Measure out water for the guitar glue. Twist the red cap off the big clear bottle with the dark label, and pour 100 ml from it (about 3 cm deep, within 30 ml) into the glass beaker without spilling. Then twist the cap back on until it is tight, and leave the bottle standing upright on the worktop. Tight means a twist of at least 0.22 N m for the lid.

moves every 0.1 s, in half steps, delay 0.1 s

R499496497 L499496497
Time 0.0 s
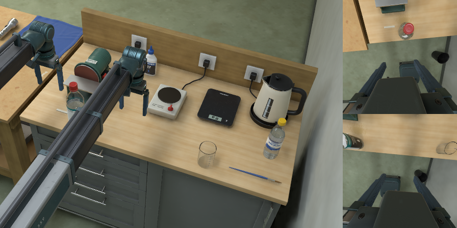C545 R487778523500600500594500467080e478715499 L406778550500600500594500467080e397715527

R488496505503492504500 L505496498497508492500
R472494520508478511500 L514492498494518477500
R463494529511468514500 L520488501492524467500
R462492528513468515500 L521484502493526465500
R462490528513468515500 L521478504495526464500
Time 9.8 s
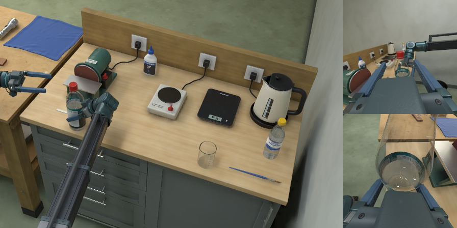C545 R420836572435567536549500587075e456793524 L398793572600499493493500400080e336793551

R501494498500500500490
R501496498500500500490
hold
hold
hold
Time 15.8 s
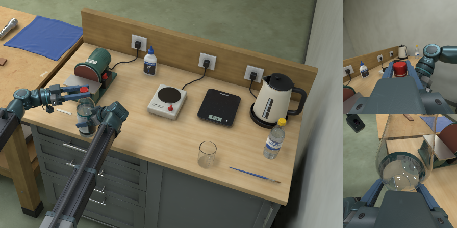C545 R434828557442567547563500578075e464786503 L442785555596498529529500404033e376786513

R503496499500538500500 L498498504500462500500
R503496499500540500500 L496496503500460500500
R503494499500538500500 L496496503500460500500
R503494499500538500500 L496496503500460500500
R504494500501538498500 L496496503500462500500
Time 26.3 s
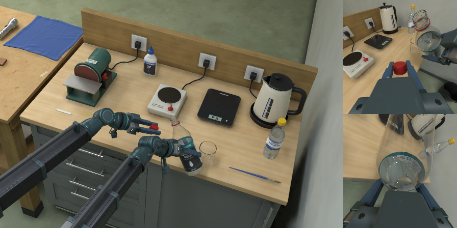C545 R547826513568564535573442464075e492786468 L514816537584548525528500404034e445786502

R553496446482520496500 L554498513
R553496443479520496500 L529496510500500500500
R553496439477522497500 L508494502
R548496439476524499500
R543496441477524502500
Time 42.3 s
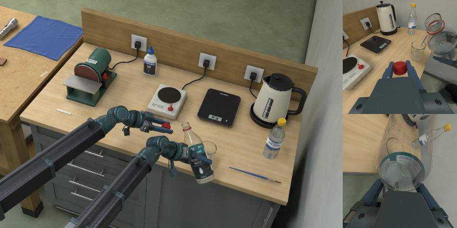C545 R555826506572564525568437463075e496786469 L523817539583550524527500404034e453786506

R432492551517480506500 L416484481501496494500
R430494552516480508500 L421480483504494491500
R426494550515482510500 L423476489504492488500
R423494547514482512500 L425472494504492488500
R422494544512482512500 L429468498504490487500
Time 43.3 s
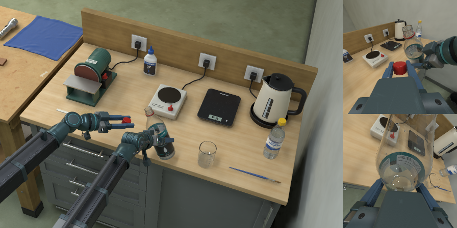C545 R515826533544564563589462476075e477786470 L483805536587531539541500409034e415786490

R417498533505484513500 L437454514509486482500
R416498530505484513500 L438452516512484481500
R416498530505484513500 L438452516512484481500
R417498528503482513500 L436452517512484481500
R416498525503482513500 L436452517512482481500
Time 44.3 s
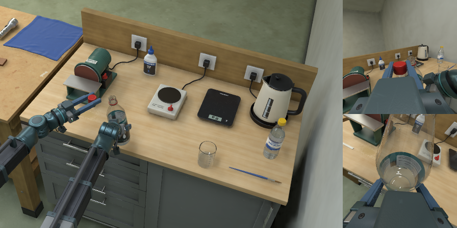C545 R469828550506566574599487503075e458786479 L449783546574495567567499425034e392786482

R413496517499484511500 L451472518509484491500
R413496517499484511500 L457480519505484494500
R414496516499482511500 L468488520504486497500
R417496515498482508500 L484492523503490499500
R424494514499482506500 L499496524501492498500
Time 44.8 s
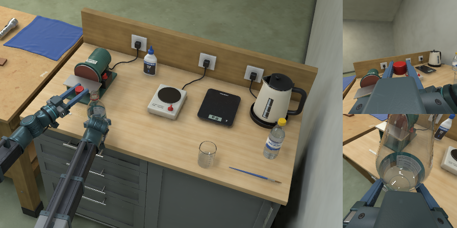C545 R446828555487567573598497520075e449786484 L437778552564486576576500435034e387786482

R454494506 L514496522
R484494501 L522496518
L516496508
hold
L500496496
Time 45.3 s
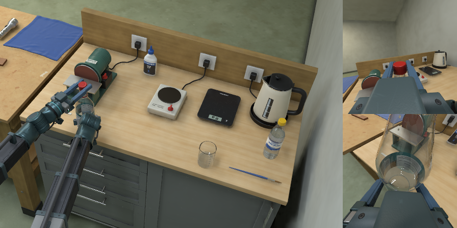C545 R435828558480567572596500527075e444786488 L440777558561486578579500438034e392786486

hold
hold
hold
hold
L499498497
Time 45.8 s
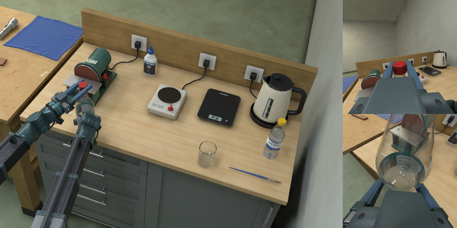C545 R435828558480567572596500527075e444786488 L440777558561486578579499438034e392786486

L496502498499500502500
L496506500498498504500
L496506500496498503500
L498506499496500503500
L499506497
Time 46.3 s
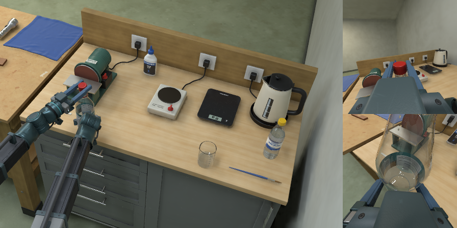C545 R435828558480567572596500527075e444786488 L440779558561488578579500439034e391786486

L501504498497500501500
L501504498497500501500
L501506498496500503500
L499508497496500503500
L500508496496500503500
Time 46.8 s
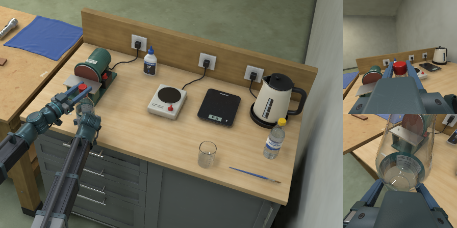C545 R435828558480567572596500527075e444786488 L440781559561493579579499439034e391786486

L499508497496500503500
hold
hold
hold
hold
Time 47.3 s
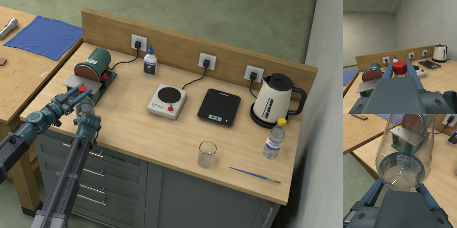C545 R435828558480567572596500527075e444786488 L440783559561496579579499439034e391786486

hold
L502498496
L504498496
L503498495502500501500
hold
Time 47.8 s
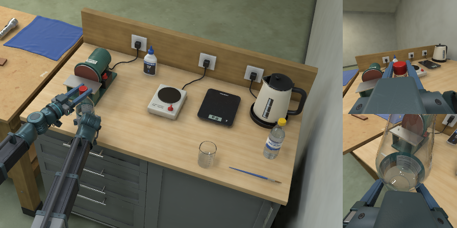C545 R435828558480567572596500527075e444786488 L440784558561496579579499439034e391786486

L499496497
hold
hold
hold
hold
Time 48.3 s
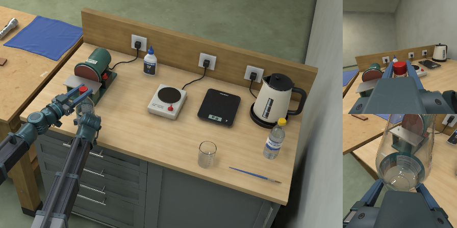C545 R435828558480567572596500527075e444786488 L440784558561496579579500439034e391786486

R499496497500496500500 L501496498500504500500
R499496497500486500500 L502500496500516500500
R499496497500476500500 L505504494497528501500
R497496496500470500500 L505504494499534502500
R497494496500468500500 L504500493499536502500
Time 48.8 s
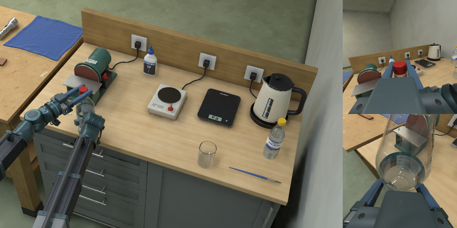C545 R435828558473567569593500537075e448786489 L441784558570497572572500430034e388786490

R497494496500468500500 L504498493500536500500
R497494496500468500500 L502498492500536500500
R498494495500468500500 L502498492500534500500
R500494496502468501500 L502496492500534500500
R500492496502468501500 L500496491500536500500
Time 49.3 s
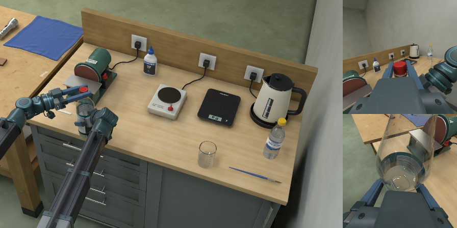C545 R434828557453567558578501563075e458786496 L442785557590498544544500410034e379786505

R499494497500468500500 L500496491500536500500
R500494496500470500500 L500498491500534500500
R500494496500470500500 L498498490502536501500
R500494496500468500500 L498498490500536500500
R500494496500468500500 L498498490500536500500
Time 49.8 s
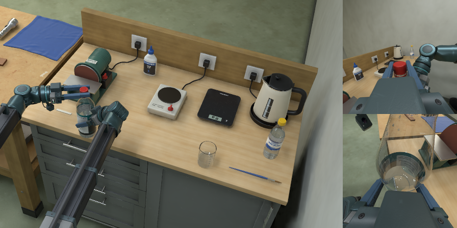C545 R434828557438567542556500583075e465786506 L442785555599498512512500401034e375786522

R502494496500468500500 L498498490500536500500
R502494496500468500500 L498498490500536500500
R502494496500470500500 L498498490500536500500
R503494495500470500500 L498498490500536500500
R503494495500468500500 L496498489500536500500
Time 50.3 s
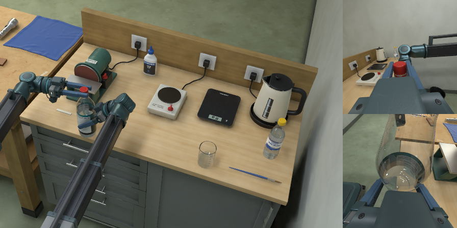C545 R433828556429567522530500596075e471786518 L442785553598498479479500402034e376786541

R502494496500468500500 L495498491500536500500
R502492496498468499500 L495498491500536500500
R503492495497472501500 L497498492499534502500
R504494497498482499500 L499498493499522502500
R504494497
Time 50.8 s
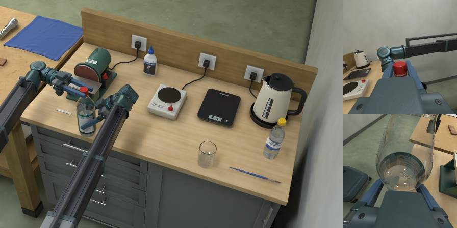C545 R433828556425567501501499600075e473786530 L442785551585498448448501415033e382786559

hold
hold
L499498497500498500526
R503494499498502499500 L499496497
R503494499498508499500 L499496497500492500500
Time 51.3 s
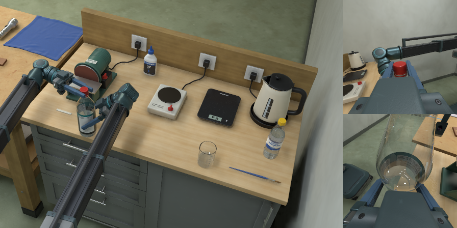C545 R433828556426567499497499600075e473786531 L442785551584498445445501416033e383786561

R503494499497516501500 L500496500500484500500
R503492499497530501500 L502496501500466500500
R500492500499544502500 L504496504499450502500
R500494500500550500500 L504494506500444500500
R502494501500550500500 L502494510500442500500
